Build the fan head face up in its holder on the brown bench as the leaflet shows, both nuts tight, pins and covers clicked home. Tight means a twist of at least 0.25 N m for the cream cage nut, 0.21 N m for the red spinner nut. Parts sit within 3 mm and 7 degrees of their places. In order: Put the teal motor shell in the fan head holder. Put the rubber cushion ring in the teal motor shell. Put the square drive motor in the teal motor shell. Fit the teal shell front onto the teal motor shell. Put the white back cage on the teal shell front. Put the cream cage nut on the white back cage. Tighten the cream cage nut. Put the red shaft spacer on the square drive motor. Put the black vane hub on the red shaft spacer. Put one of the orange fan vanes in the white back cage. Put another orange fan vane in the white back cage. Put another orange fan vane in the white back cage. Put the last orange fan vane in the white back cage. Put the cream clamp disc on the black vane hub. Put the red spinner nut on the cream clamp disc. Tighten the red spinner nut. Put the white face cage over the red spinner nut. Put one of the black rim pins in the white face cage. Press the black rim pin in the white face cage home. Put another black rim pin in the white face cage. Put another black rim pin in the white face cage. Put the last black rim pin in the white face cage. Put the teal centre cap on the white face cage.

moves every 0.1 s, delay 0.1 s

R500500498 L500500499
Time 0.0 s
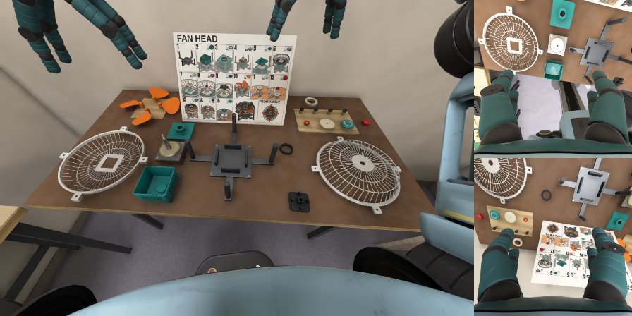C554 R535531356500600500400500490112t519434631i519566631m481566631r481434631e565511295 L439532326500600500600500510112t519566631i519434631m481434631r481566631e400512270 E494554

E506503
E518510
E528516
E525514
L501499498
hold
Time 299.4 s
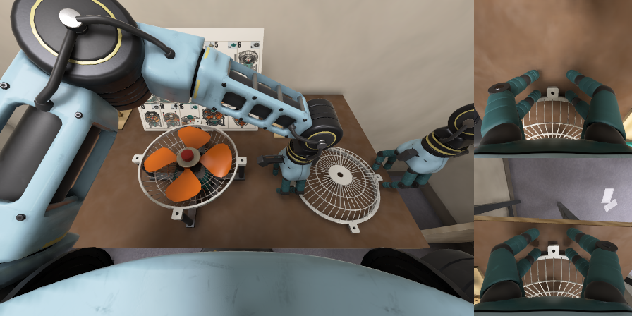C557 R610608301500600499504499400040t518472631i519528631m481528631r481472631e624561227 L532608298500600500496500600040t519527631i519472631m481472631r481528631e461525297 E500557

R499505499t500512500i500488500m500488500r500512500 L499505499t500488500m500512500
R499504498500500500500t500513500i500488500m500488500r500512500 Lt500488500i500512500m500512500r500488500
R500505498t500508497i500490496m500489496r500511496 L499505499t500493498i500509497m500510497r500491497
Rt500521490i500472485m500471485r500528485 Lt500480491i500527486m500528486r500473486
Rt500528482i500461471m500458469r500542469 Lt500470482i500538472m500542470r500459471
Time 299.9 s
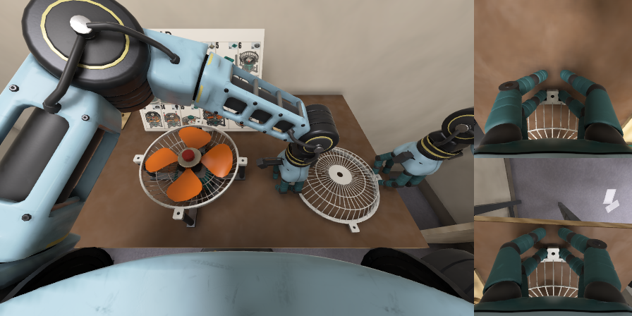C557 R610610302500600500505500400013t519484631i519514631m481517631r481484631e624563227 L533610298500600501496499600015t519517632i519486631m481483631r481516631e462525297 E500557

Rt500525484i500465472m500456466r500544466 L500504500500499500500t500473482i500536470m500544466r500457466
Rt500521486i500471476 Lt500479486i500529476m500543467
Rt500520487 Lr500458467
hold
hold
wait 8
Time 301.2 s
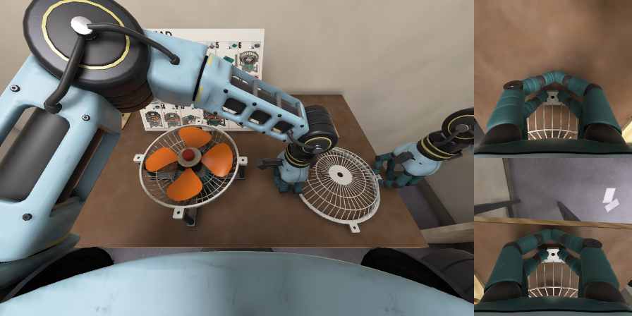C557 R610610302499600500504500400000t519493626i519502625m481515630r481485630e624563227 L533610298501600500495500600000t519507627i519497625m481485630r481514630e462526298 E500557

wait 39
R500503500
R500502500 L499502500
R500500500 L499500500
R500498500 L499498500
R500493500 L499494500
R499488499 L499489500
R498482498 L499482499
R498479498 L498479498
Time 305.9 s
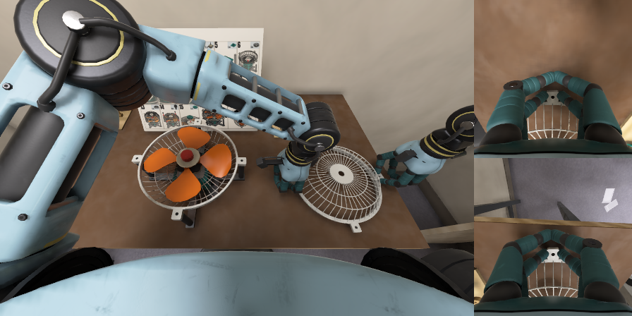C557 R610608301500600500504500400000t519493626i519502625m481514630r481486630e623562227 L532608298500600500495500600000t519507627i519497625m481485630r481514630e461525297 E500557

R499480499 L499480498
R499484500 L499484499
R500490500
L499495499
hold
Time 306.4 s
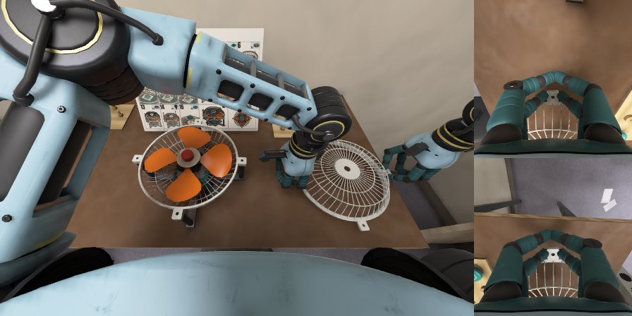C557 R610601301500600500504500400000t519493626i519502625m481514630r481486630e624561228 L532601298500600500495500600000t519507627i519497625m481485630r481514630e459522296 E500557

R499499498 L499499499
hold
hold
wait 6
R499506499 L499506499
R499512499 L499513499
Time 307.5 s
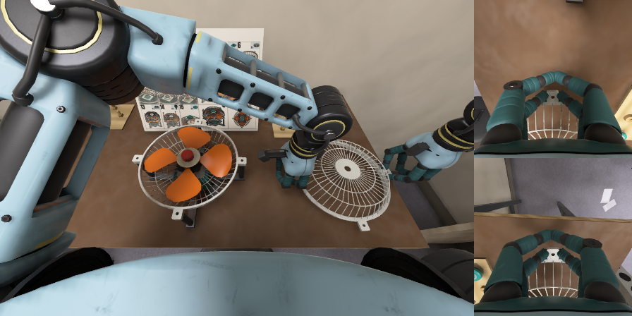C557 R610601301500600500504500400000t519493626i519502625m481514630r481486630e624561228 L532601298500600500495500600000t519507627i519497625m481485630r481514630e459522296 E500557

R499518499 L499519499
R499518500 L499519499
R499516499 L499516499
R499511499i500472477m500458467r500542467 L499511499i500528478m500542468r500458468
R499506499t500512493i500482487m500467479r500533479 L499506499t499488493i500518488m500533480r500468480
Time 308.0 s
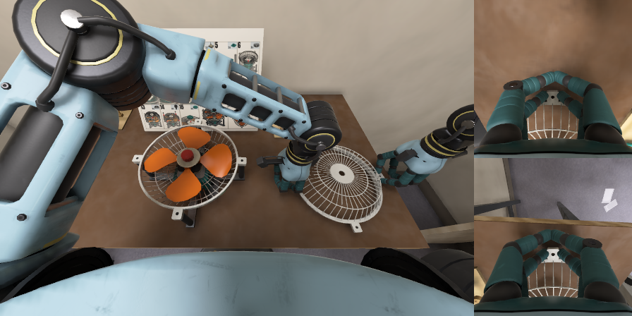C557 R610608301500600499504499400000t519493626i519502625m481514630r481486630e624561227 L532608298500600500495500600000t519507627i519497625m481485630r481514630e461524297 E500557

Rt500494502i500505502m500491496r500509496 L499503499t500506502i500495502m500509496r500492496
Rt500481505i500523506m500511501r500489501 Lt500520504i500477506m500489501r500511501
Rt500480504i500525506m500514501r500486501 Lt500520504i500475506m500486501r500514501
Rm500515501r500485501 Lm500485501r500515501
Rm500508501r500492501 Lm500492501r500509501
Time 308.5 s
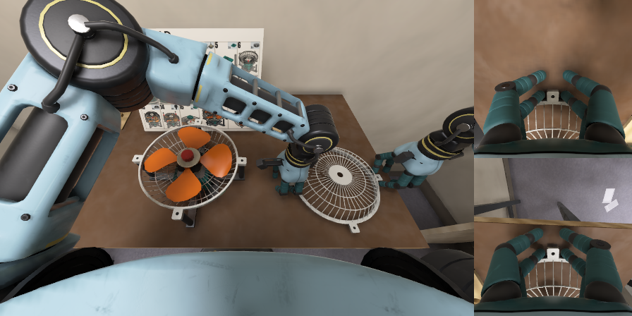C557 R610609301500600500504500400029t519476631i519521630m481524631r481476631e624562226 L532610298500600500495500600030t519524631i519479630m481476630r481524630e461525297 E500557

Rm500503500r500497500 Lm500498500r500503500
hold
Rm500499500r500501500 L499499499m500501500r500499500
R499497499 L499497499
R499491499e500503501 L499491499
R499484499 L499484499
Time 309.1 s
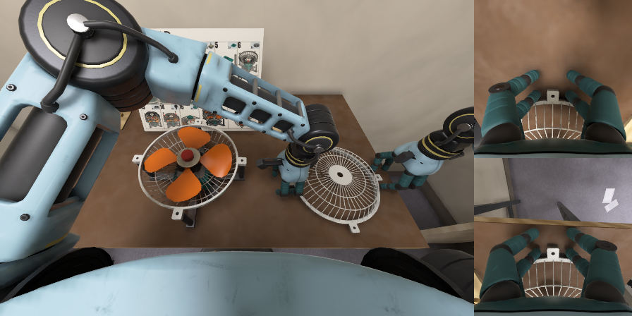C557 R610609301500600500504500400040t519472631i519527631m481528631r481472631e624562226 L532609298500600500495500600039t519528631i519472631m481472631r481528631e461525297 E500557

R499480499 L499480499
R499480499 L499480499
R499485499 L499486499
hold
hold
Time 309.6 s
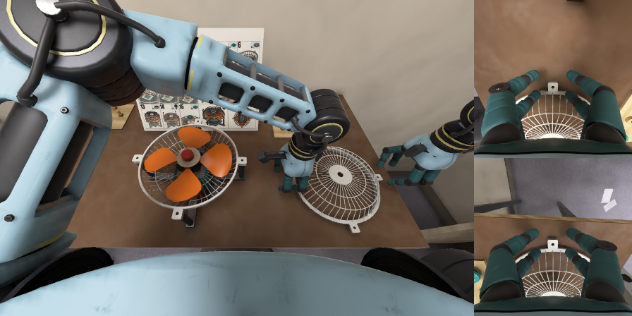C557 R610602301500600500504500400040t519472631i519528631m481528631r481472631e624561227 L532602298500600500495500600039t519528631i519472631m481472631r481528631e460522296 E500557

hold
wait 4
R499504500 L499505499
R499510500501500500500 L499510499500501500500
R499516500 L499516499
R500518499 L499517499
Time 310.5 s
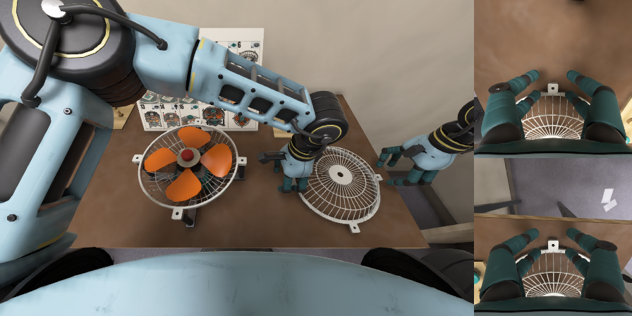C557 R610604301500600500504500400040t519472631i519528631m481528631r481472631e624561228 L532604298500600500496500600039t519528631i519472631m481472631r481528631e460523296 E500557

R500516499 L499517499
R499513499t500505500i500494500m500494500r500506500 L499513499t500494500i500506500m500506500r500494500
R499508499t500511500i500488500m500488500r500512500 L499509499t500488500i500512500m500512500r500488500
R499505499t500511500i500488500m500488500r500512500 L499505499t500488500i500512500
R499504499t500511500i500488500m500488500r500512500 L499504500t500488500i500512500m500512500r500488500
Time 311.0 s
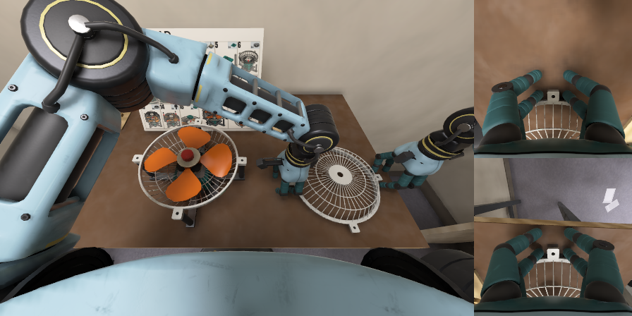C557 R610609301500600500504500400028t519479631i519522631m481523631r481479631e624562227 L532609298500600500496500600027t519520631i519477631m481478631r481522631e461525297 E500557

Rt500503499i500494498m500493498r500506498 L499505501t500494498i500511497m500509497r500491497
R499505502t500513494i500478490m500476490r500522490 Lt500483491i500530485m500527486r500472486
Rt500517491i500473485m500468484r500528484 Lt500481488i500536479m500532480r500467480
Rt500523487i500466477m500458474r500536475 Lt500479486i500536474m500540472r500460472
Rt500521487i500470476m500454467r500540468 Lt500481488i500530477m500541469r500458469
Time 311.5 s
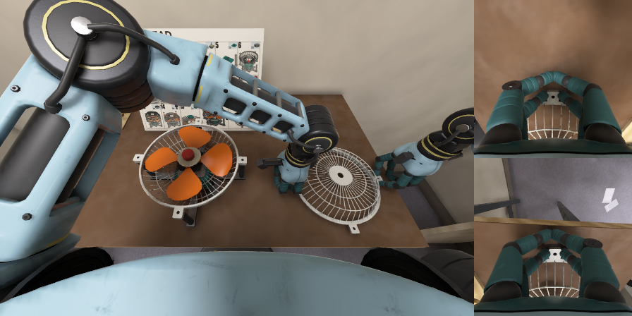C557 R610610301500600500505500400000t519492627i519504626m481519630r481488630e624562227 L533610298500600500496500600000t519506626i519495626m481485630r481515630e462526298 E500557

Rt500521487i500471476m500454466r500540468 Lt500481488i500530477m500542468r500457468
Rm500454466 Li500530476r500457467
Ri500471476
hold
Lt500481487
hold
hold
hold
hold
hold
hold
hold
hold
hold
hold
hold
hold
hold
hold
hold
hold
hold
hold
hold
hold
Rm500454466
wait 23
R500503502
L499503501
R500502502 L499502501
R500500501 L499500501
R500497501 L499498501
R499493501r500540467 L499493500
R499488500e500501500 L499488499m500542467
R498482499e500502502 L498482498
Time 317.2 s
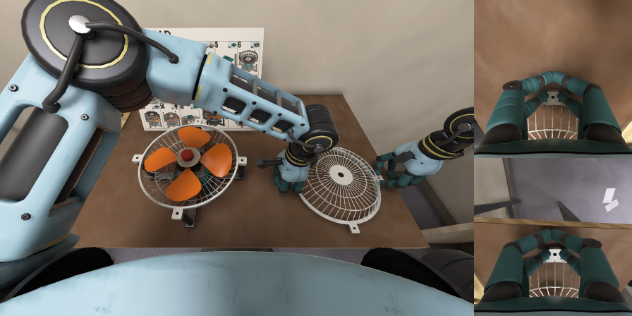C557 R610609301500600500504500400000t519493626i519502625m481518630r481489629e623561226 L532609298500600500496500600000t519505626i519496625m481486630r481515630e461525297 E500557

R499479498 L498480498
R499480499 L499481499
R500484499 L499484499
R500490499
L499495499
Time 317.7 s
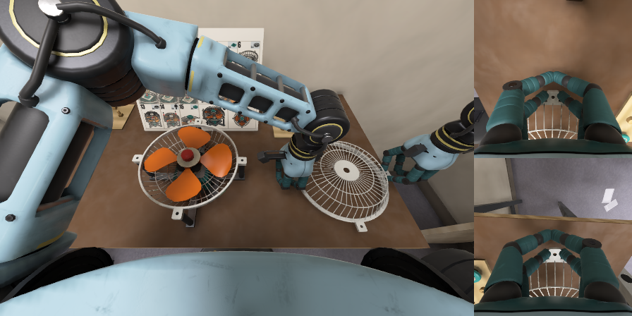C557 R610602301500600501504501400000t519493626i519502625m481518630r481489629e624562227 L532602298500600500496500600000t519505626i519496625m481486630r481515630e460522296 E500557

R499498499
hold
hold
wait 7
R499506499 L499506499
R499512499 L499513499
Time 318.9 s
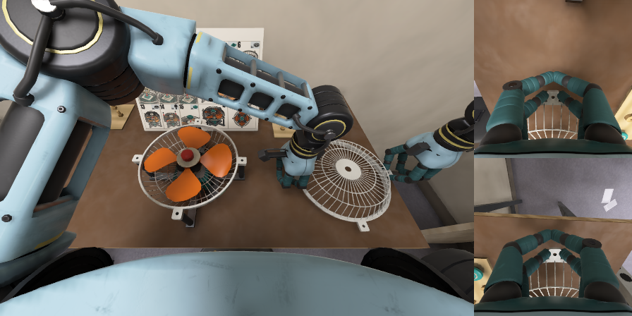C557 R610601301500600500504500400000t519493626i519502625m481518630r481489629e624561228 L532601298500600500496500600000t519505626i519496625m481486630r481515630e459522296 E500557

R499518499 L499518499
R499518499 L499519499e506506501
R499516499 L499516499e505504500
R499511499i500472476m500455467r500540468 L499512499t500481488i500529477m500541468r500458468
R499506499t500512493i500481487m500464479r500530480 Lt500490494i500520487m500532480r500468480
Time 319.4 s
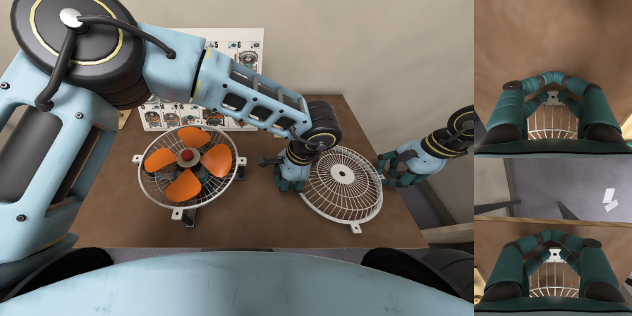C557 R610608301500600500504500400000t519493626i519502625m481518630r481489629e623562226 L532608298500600500496500600000t519505626i519496625m481486630r481515630e461524296 E500557

Rt500494501i500505501m500488495r500506496 L499503499t500508502i500497501m500508496r500491496
Rt500481505i500523506m500508501r500486502 Lt500521505i500479505m500489501r500511501
Rt500480504i500525505m500511501r500483501 Lt500521505i500476506m500486502r500514502
Rt500485503i500521504m500513501r500483501 L499499499m500485501r500515501
Rm500508501r500491501 Lm500491501r500508501
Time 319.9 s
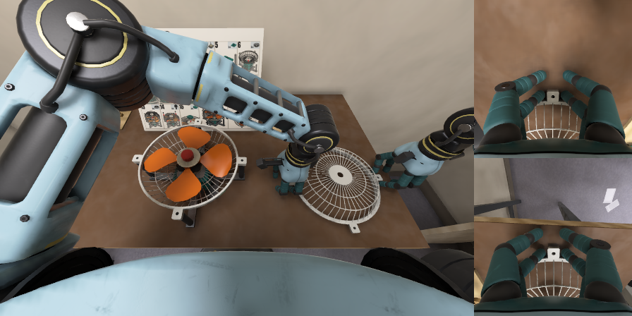C557 R610609301500600500504500400029t519475631i519521630m481524631r481476631e623562226 L532609298500600500496500600030t519525631i519479630m481477631r481523631e462525297 E500557

Rm500503500r500498500 Lm500496500
Lm500501500r500499500
Rm500499500 L499499499m500501500r500499500
R499497499r500501500 L499497499
R499491499 L499491499
R499484499 L499484499
R499479499 L499480499
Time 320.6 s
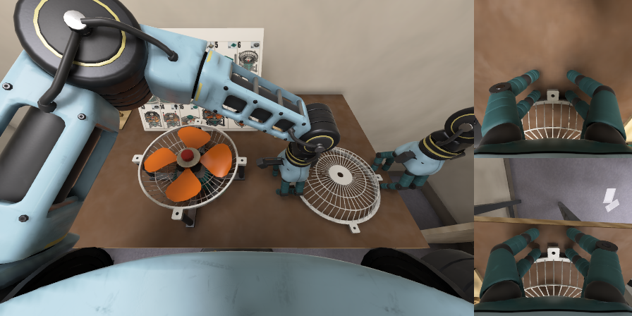C557 R610609301500600500504500400039t519472631i519528631m481528631r481472631e623562226 L532608298500600500496500600040t519528631i519472631m481471631r481528631e461524296 E500557

R499479500 L499480499
R499485500 L499486499
hold
hold
hold
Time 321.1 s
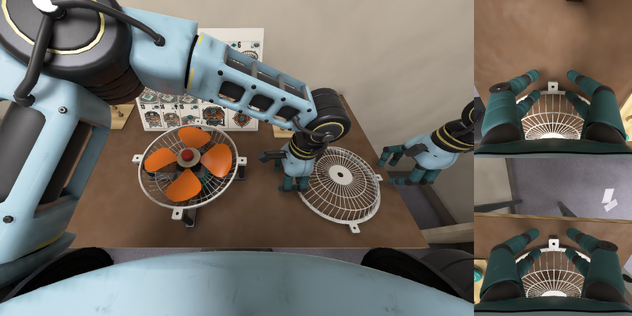C557 R610602301500600501504501400039t519472631i519528631m481528631r481472631e624561227 L532602298500600500496500600040t519528631i519472631m481471631r481528631e460521296 E500557

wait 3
R500505498e499504500 L500505499
R500510498e499505498 L501510499
R500516498e499504497 L501516499
R500517498e499502498 L500518499500499500500
R499516499e499502499 L499516499
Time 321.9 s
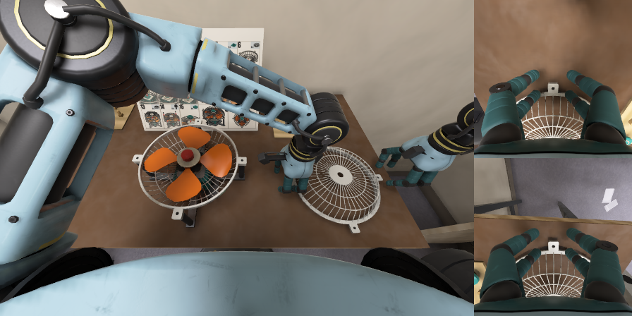C557 R610605301500600500504500400039t519472631i519528631m481528631r481472631e624562227 L533605298500600500496500600040t519528631i519472631m481471631r481528631e461523296 E500557

R499513499t500506500i500495500m500494500r500506500 L499513499t500494500i500507500m500506500r500494500
R499509499500500499500t500512500i500489500m500488500r500512500 L499509499t500488500i500513500m500512500r500488500
R499505499t500512500i500489500m500488500 L499506499t500488500i500513500m500512500r500488500
R499504499t500512500i500489500m500488500r500512500 Lt500488500i500513500m500512500r500487500
Rt500505500i500496500m500488500r500505500 L499505501t500493498i500513496m500511497r500489497
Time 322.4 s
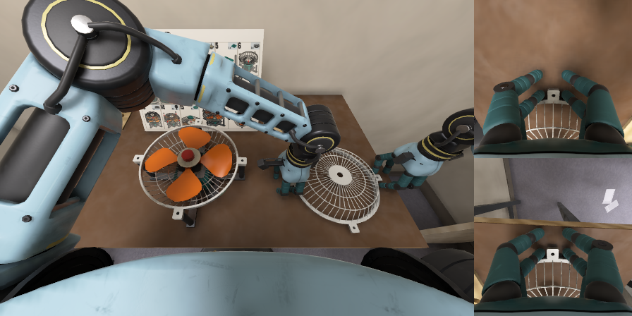C557 R610610301500600500505500400022t519482631i519520631m481523631r481481631e624563227 L533610298500600500495500600024t519518631i519478632m481480631r481520631e463525297 E500557

Rt500504500i500496500m500494499r500498500 Lt500481491i500533484m500529485r500470485
R499505502t500505500i500496500m500493499 L499506503t500479488i500538478m500534479r500465479
Lt500478485i500535474m500541470r500459470
Rt500505500i500496500m500493499 Lt500479485i500531474m500543466r500457466
R499505502501501500500t500505500i500496500 Lt500479485i500532473m500543466r500456466
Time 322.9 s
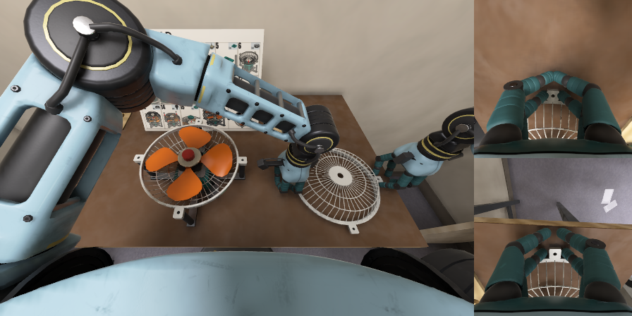C557 R610610301500600499505499400007t519490631i519513631m481521632r481482631e624563227 L533610298500600500495500600000t519506627i519496626m481485630r481515630e463525298 E500557

Ri500496500
Ri500496500
Ri500496500
Ri500495500m500498499
Rt500513494i500483491m500479492r500519493
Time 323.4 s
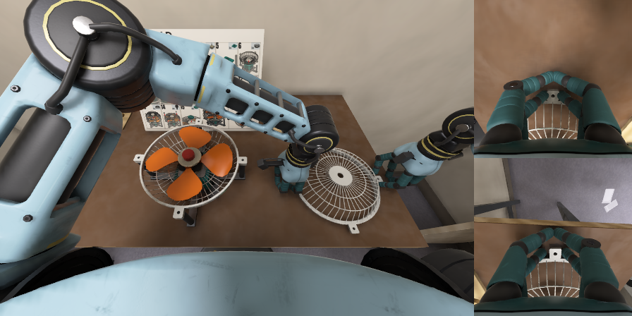C557 R610610302500600499504499400000t519494631i519508631m481521632r481481631e624563228 L533610298501600500495500600000t519505627i519496626m481486630r481515630e463525298 E500557

Rt500524485i500467476m500462479r500536480
Rt500532476i500457460m500454466r500545466
hold
Rt500529477i500458462m500457467r500542467
hold
Ri500459462
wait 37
R500503500
L499503500
R500502500
R500500500 L499501500
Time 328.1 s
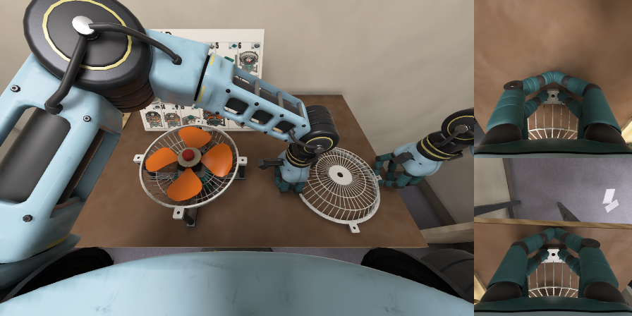C557 R610610301500600500504500400000t519497630i519506630m481515630r481486630e624563227 L533610298501600500495500600000t519505627i519496626m481486630r481515630e463525297 E500557

R500498500 L499498500
R499494500t500529478 L499494500
R499488499 L499489500
R498482498 L499483499
R499479498 L498479498
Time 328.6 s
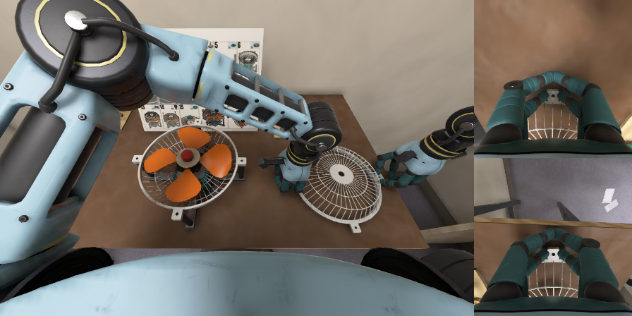C557 R610608301500600500504500400000t519498630i519506630m481515630r481486630e623562226 L533608298500600500495500600000t519505627i519496626m481486630r481515630e462524296 E500557

R499480499 L499480499
R499483500 L499484499
L499490500
L499495499
R499498499
